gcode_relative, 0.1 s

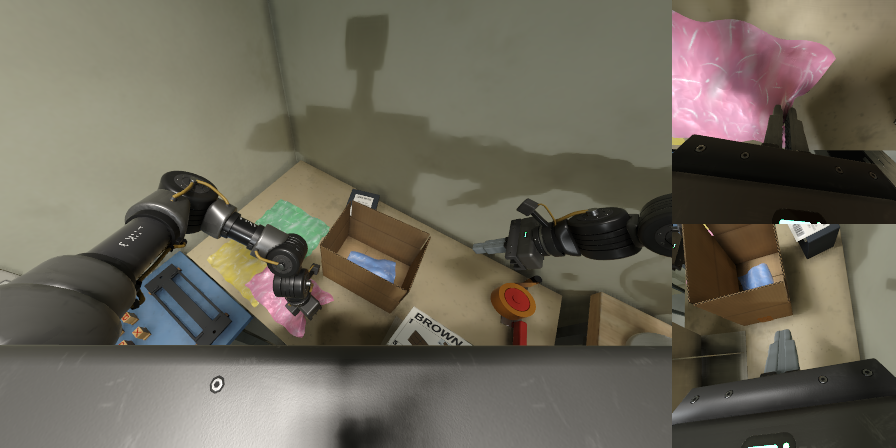R 388 -364 278, 29 50 -82, 87 -50 0, 0. L 292 89 48, -7 -9 -99, -66 -74 11, 6. Base. Head 0 56. Camera 121 0 784, 56 0 -83, 0 -100 0

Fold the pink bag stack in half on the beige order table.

T1 G91 G1 X0.0 Y0.0 Z0.0 A0.0 B0.0 C0.0 S0.1
T2 G91 G1 X-13.6 Y-16.2 Z-3.0 A-0.7 B0.6 C0.8 S1.2
